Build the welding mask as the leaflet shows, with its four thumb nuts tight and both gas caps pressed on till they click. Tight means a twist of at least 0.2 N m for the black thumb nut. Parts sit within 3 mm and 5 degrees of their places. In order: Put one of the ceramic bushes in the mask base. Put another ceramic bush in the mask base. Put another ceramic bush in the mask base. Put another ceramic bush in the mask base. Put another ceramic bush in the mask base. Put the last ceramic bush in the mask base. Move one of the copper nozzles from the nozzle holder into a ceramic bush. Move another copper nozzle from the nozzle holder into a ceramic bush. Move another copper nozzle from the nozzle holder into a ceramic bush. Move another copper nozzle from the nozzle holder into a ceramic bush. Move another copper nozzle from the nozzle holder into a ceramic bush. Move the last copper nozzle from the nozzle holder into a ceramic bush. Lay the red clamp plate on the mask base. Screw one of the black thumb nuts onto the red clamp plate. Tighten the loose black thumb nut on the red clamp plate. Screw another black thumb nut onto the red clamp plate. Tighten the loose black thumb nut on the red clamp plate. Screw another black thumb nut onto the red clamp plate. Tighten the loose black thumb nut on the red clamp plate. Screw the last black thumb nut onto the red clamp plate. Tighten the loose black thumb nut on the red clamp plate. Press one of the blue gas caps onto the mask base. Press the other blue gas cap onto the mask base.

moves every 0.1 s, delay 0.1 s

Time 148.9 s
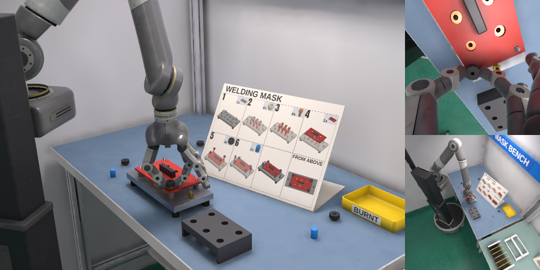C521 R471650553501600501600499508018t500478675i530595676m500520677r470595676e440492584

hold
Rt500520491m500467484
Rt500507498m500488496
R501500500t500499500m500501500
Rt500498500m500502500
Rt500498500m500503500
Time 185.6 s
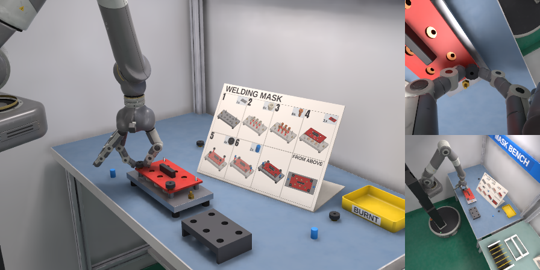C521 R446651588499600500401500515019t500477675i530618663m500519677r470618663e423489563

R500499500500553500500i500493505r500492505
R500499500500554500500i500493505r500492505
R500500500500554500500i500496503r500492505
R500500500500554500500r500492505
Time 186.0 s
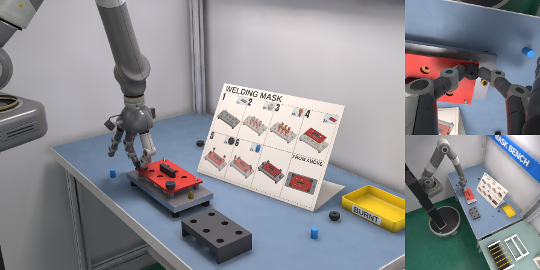C521 R446651588500600500444500583019t500477675i530609669m500519677r470608670e419488569

R500499500499554500500i500500499r500493504
R500500500499550500500
R500500500500532500500
hold
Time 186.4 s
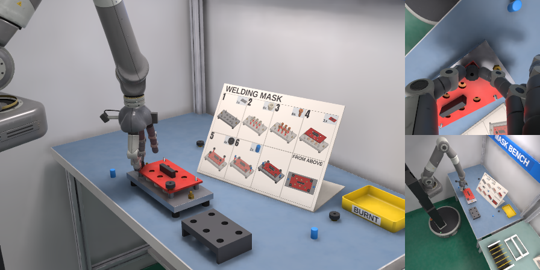C521 R445651589499600500520500598018t500478675i530604672m500519677r470600675e415488575

Ri500505497r500498501
hold
R504500498500503499500e497500505
R504500498500520499500e495501510
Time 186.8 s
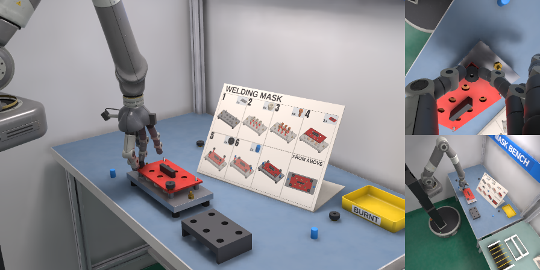C521 R445650589499600500529500596018t500477675i530605672m500519677r470598675e415488575

R504500498499534499500e494501512
R504500498499525500500e496501508
Re498501504
hold
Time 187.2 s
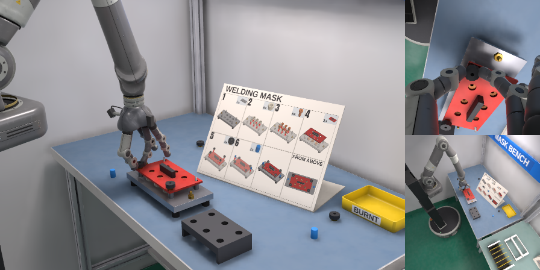C521 R446650589500600500559500581019t500477675i530608671m500519677r470597676e413489579

hold
R503500498500520500500
R503500498500536500500
R503500496499526499500
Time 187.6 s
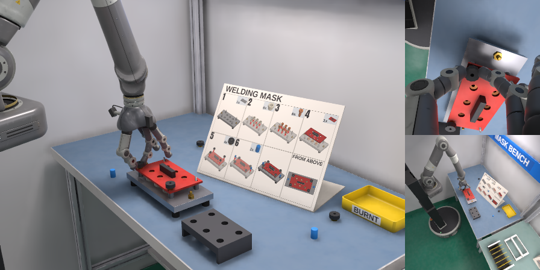C521 R445650589499600501569500572017t500478675i530608671m500519677r470597676e412489580

hold
hold
hold
R504499494t500513495m500479491
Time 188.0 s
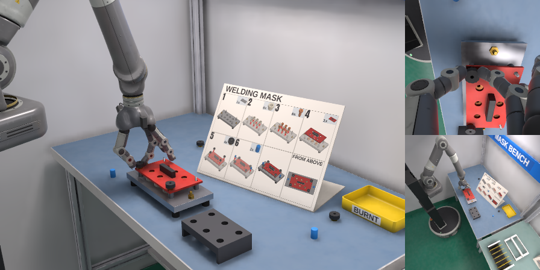C521 R445650590500600501584500555016t500478674i530608671m500518677r470597676e410489582

Rt500500501m500499500
R504498494t500499500m500501500
Rt500498500m500502500
R501497497t500497499m500502499
R500495499t500492499i500505497m500508499r500508496
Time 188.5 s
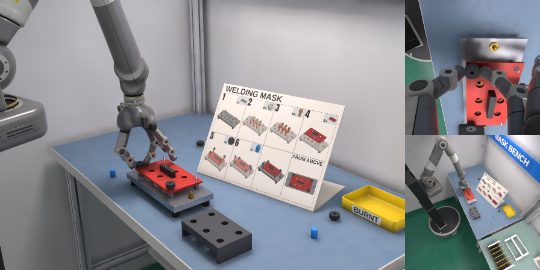C521 R446650588500600500584500554024t500475675i530608671m500522678r470597676e410489582

R499493500t500488500i500511492m500512500r500516491
R499492500t500492501m500510501r500516490
R500495500t500496501i500506495m500505501r500512492
Ri500505495m500501500r500506495
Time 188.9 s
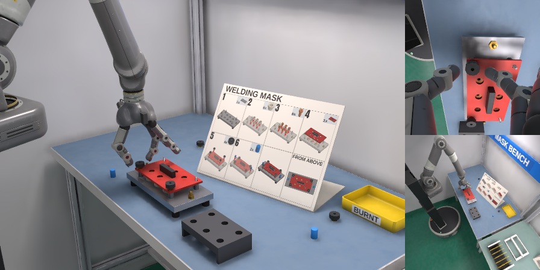C521 R446647588501600500584499554043t500466675i530616664m500532678r470612667e408487581

R500500500i500507494r500507495
Ri500508493
R501498500r500505496
R504489505r500505496
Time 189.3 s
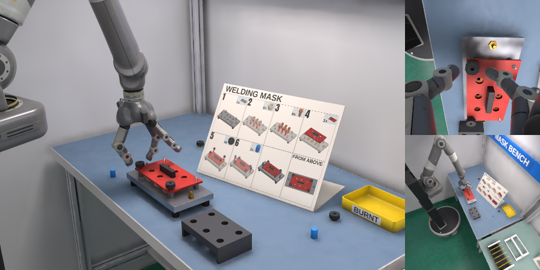C521 R446647588500600500584500554044t500465676i530623658m500532678r470616665e407487581

R508481513r500505496
R516485527r500505496
R524493539500499500500r500505495
R528499545r500504496
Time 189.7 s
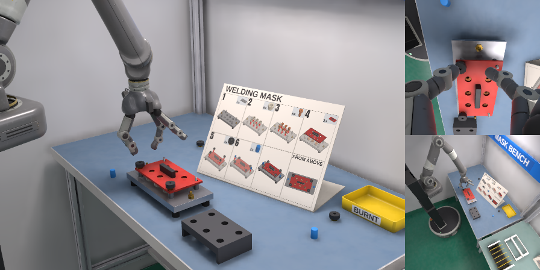C521 R451640597501600500584499555044t500465676i530624657m500532678r470621661e403485583

R529500545r500504496
R528500545500499500500r500503497
R528500545
R528500545e506523523
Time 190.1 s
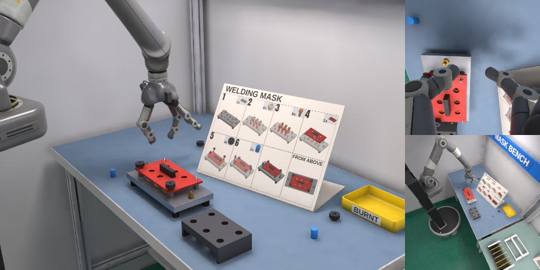C521 R463640618500600499583501556044t500465676i530624657m500532678r470620661e404493594

R528500545501499500500r500503497
R527500545r500503497
R528500544501499499500r500506495
R528501544r500507494
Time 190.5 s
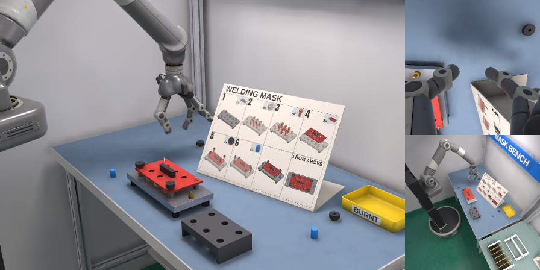C521 R474640639499600499582501557044t500465676i530624657m500532678r470618663e408505604

R528503545
R528509544501499499500
R527516541
R522527535
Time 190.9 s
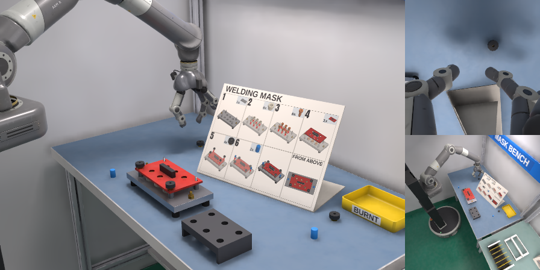C521 R485643659500600499582501558044t500465676i530624657m500532678r470625657e414520612

R517536527501499500500
R510537515
R504531505
R501517500
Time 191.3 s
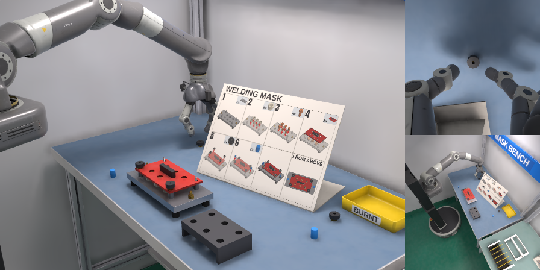C521 R491658669499600499581502558044t500465676i530624657m500532678r470625657e421542616

hold
R500500500
hold
R500501500t500504500m500496500
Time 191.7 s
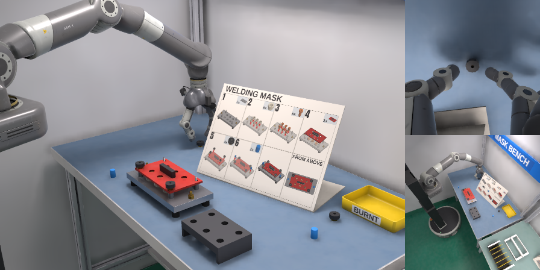C521 R491661669500600500581500558044t500465676i530624657m500532678r470625657e422545616

R501508500t500505500m500495500
R501516500500500499500t500505500
R501516500t500505500m500495500
R500511500t500505500m500495500
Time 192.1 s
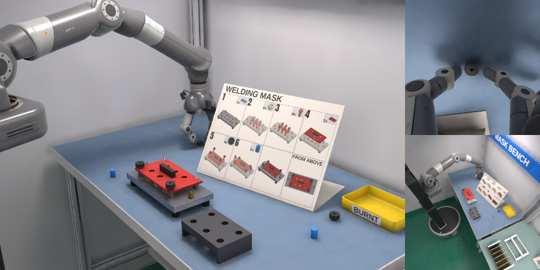C521 R491665669500600500581500558035t500470676i530624657m500528678r470625657e423547616

Rt500505500m500495500
R500501500t500505500m500495500
Rt500505500m500495500
Rt500505500m500495500
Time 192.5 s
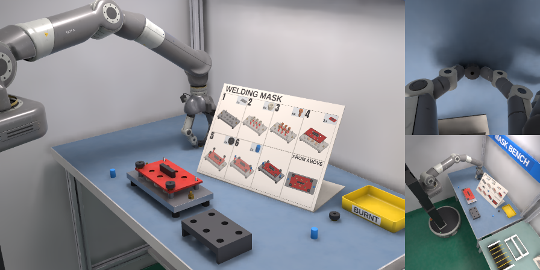C521 R492667669501600500581500558024t500475676i530624657m500522678r470625657e423549616

Rt500504499i500499501m500493498
Rt500515494i500495505m500477490r500497503
Rt500525489i500493506m500462480r500493506
Rt500528487i500493506m500459477r500491508
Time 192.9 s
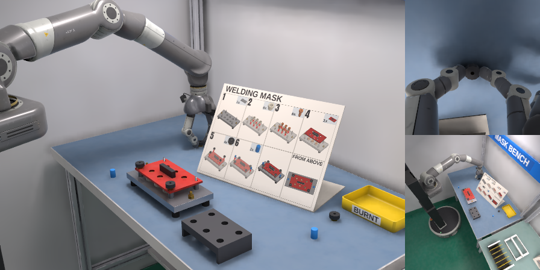C521 R491667669501600500581500558020t500477676i530623659m500520678r470623658e423549616

R500498500500498500500t500528487i500492506m500458477r500492506
R500487500500493500500i500492506r500492506
R500473499500486500500i500492506r500493505
R499461498501478501500i500492505r500497502
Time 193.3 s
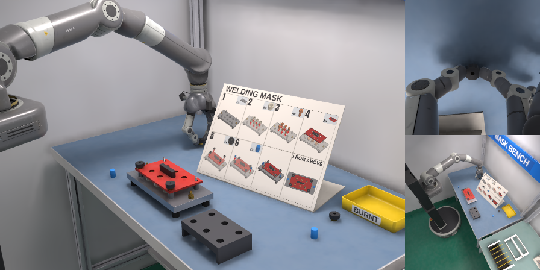C521 R492663669501600500576499565018t500478675i530613666m500520677r470610669e423548616

R497457495500471501500i500492505e497466492
R494459486500467501500e495459488
R489465476500467501500i500493504e495455483
R486473466500467501500
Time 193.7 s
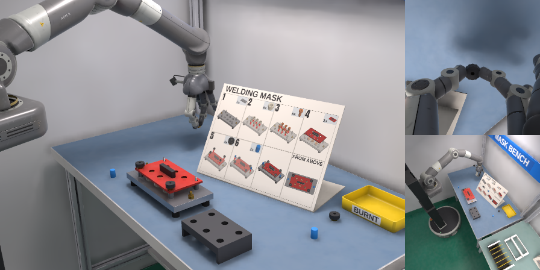C521 R489646665500600501540499592018t500478675i530605672m500520677r470605672e421531612

R483482461500467501500
R481490458500467501500i500497501
R480495457500467501500
R480498457500467501500i500497501
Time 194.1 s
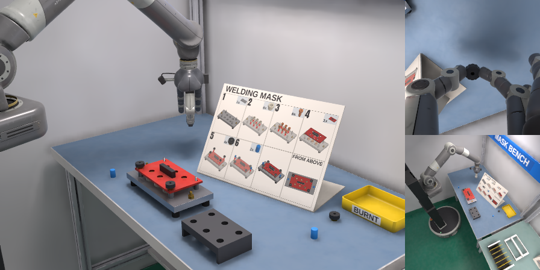C521 R483638647499600502490498599018t500478675i530599675m500520677r470605672e420512600

R481500457500467501500i500496502
R480500457500467501500
R480500457500468501500
R481500457500468501500
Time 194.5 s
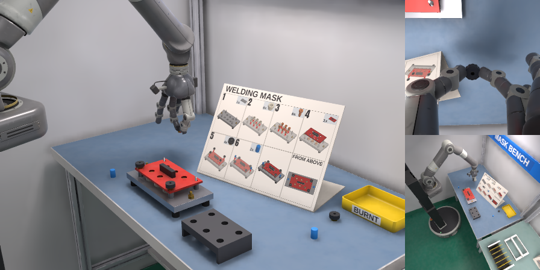C521 R475638628497600502442497581018t500478675i530595676m500520677r470605672e421500586

R481500458501467501500
R481500458501467501500
R481501459501469501500
R485507469501475501500
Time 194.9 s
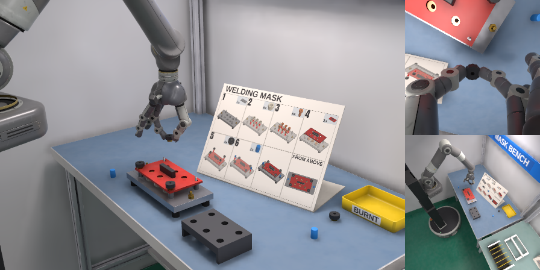C521 R467638609496600502410496543018t500478675i530595677m500520677r470605672e422492572

R491512481500482501500e506502492
R496510492500490501500e505503499
hold
hold
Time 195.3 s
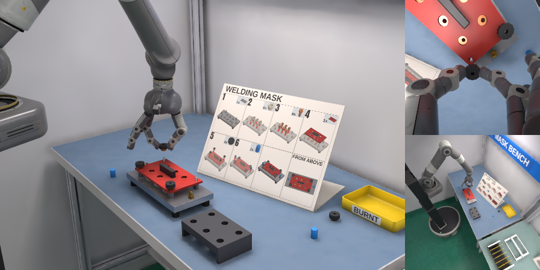C521 R464642601495600502402494520018t500478675i530595677m500520677r470605672e424491566

hold
hold
R500507498499501499500
R500513496498501498500
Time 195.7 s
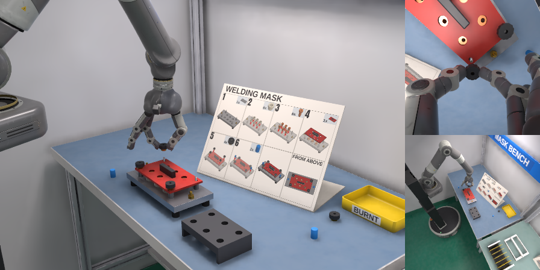C521 R464642601495600501402495521018t500478675i530595677m500520677r470605672e424491566

R500512498498500499500
R499509500
R500507499
R500506499
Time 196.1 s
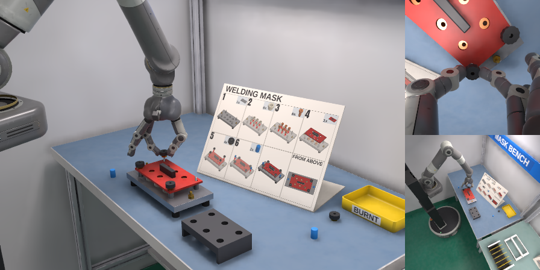C521 R464647600496600499402496521018t500478675i530595677m500520677r470605672e426493569

R500506500
R500506500
hold
hold
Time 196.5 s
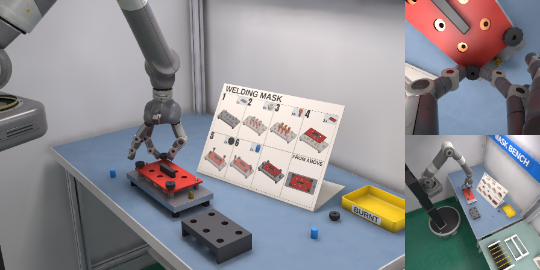C521 R464650600496600499402496521018t500478675i530595677m500520677r470605672e427495570

hold
R500501500500523498500
R500500500500543496500
R500500500499531497500
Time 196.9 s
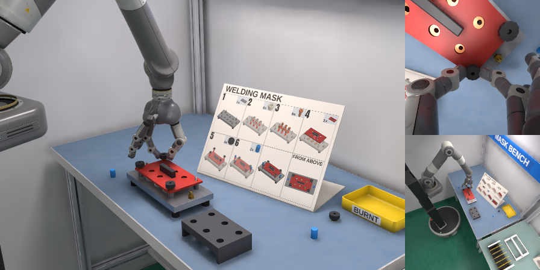C521 R464650600498600500410498543018t500479675i530595677m500520677r470605672e426495571

R500500500499511499500
hold
hold
Rt500520491m500467484r500502499
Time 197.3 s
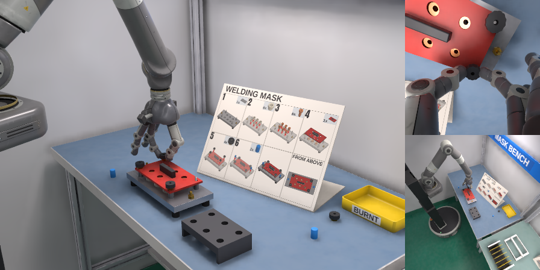C521 R464650600499600500420500559018t500478675i530595677m500520677r470605672e424494574

Rt500507497m500488496r500501500
Rt500499500m500501500
Rt500498500m500502500
Rt500497500m500503500
Rt500496500m500503500
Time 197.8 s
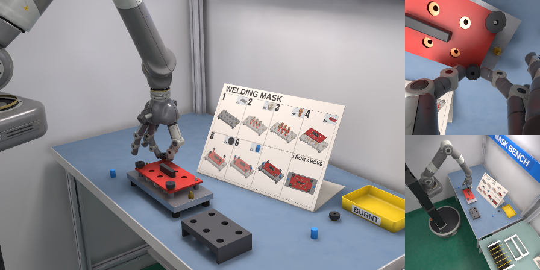C521 R464650600499600500419500559023t500476675i530595677m500523678r470605672e424494574

Rt500494500i500515492m500505500r500509494
Ri500520488r500515489
Ri500521487r500512492
Ri500516489
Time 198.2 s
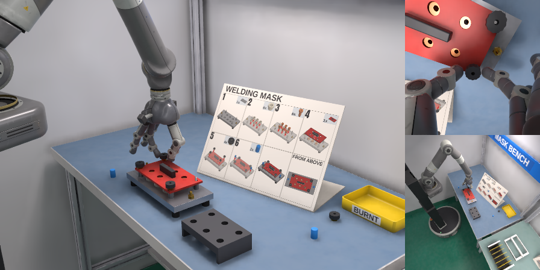C521 R464650600500600500419500559032t500471675i530606671m500527678r470611668e423494575

R500499501i500511491r500506495
R498496502i500507494r500508493
R495492502
R487494499
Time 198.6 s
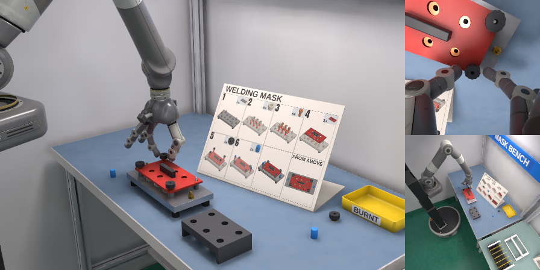C521 R463649601500600500419500559035t500470675i530622659m500528678r470621660e423494575

R480498496
R478500501i500501499
R480500509t500501500
R486501517
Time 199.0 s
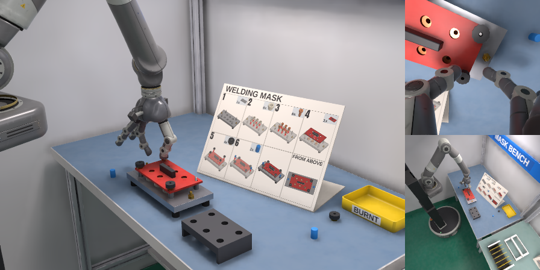C521 R456647600500600500420500559037t500468676i530624657m500528678r470624657e419490574

R495501522t500503500
R508501523501499500500
R519501521t500502501
R522502508t500499501e508509504
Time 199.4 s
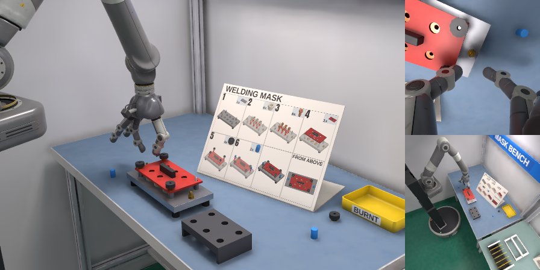C521 R453647607500600500420500560033t500472675i530625657m500528678r470624657e416491579

R522501497e509507499
R518501487t500494502
R511501480
R501501476t500493502
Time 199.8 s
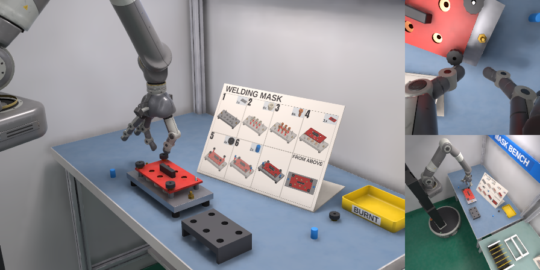C521 R461647609500600500419500559030t500475675i530625657m500528678r470624657e420494579

R490501478t500493501
R482502485t500495501
R479501494
R480500505
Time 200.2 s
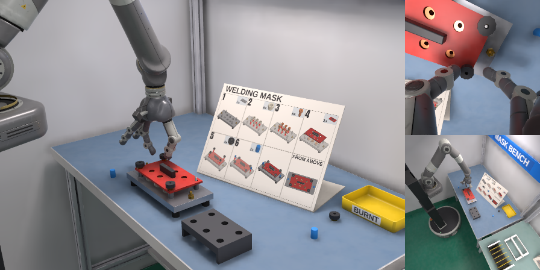C521 R459647600500600500419500559038t500467677i530625657m500528678r470624657e420491574

R483500514t500502499
R492501520t500504499
R503501525t500506499
R516502523t500506499
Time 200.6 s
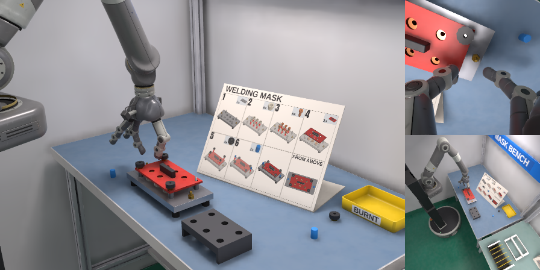C521 R452647603500600499420500560040t500465677i530625657m500528678r470624657e416490577

R526502518
R523502501
R521500489t500497501
R513500482t500496501
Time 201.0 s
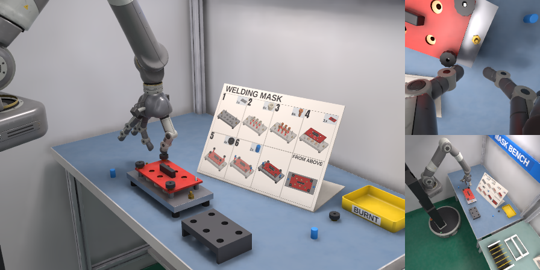C521 R459648610500600500419500559031t500474675i530625657m500528678r470624657e419493580

R504501478t500494501
R494501478t500494502
R485501481t500494502
R479502491
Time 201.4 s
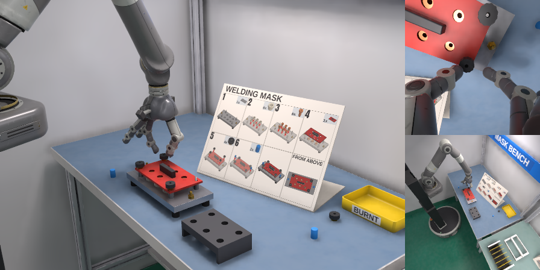C521 R462647602500600500419500559034t500470675i530625657m500528678r470624657e421492575

R478501501
R483500511
R489501519t500503499
R499501523t500504499
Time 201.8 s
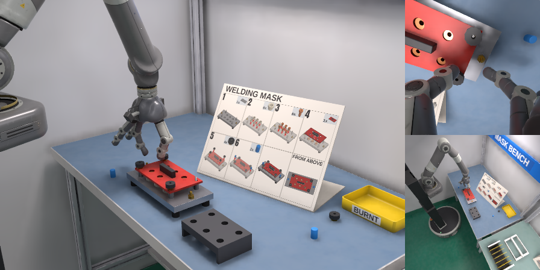C521 R454648601500600500420500559040t500465677i530625657m500528678r470624657e418490575

R511501525t500505499
R524501522e506509508
R525502507
R521500493
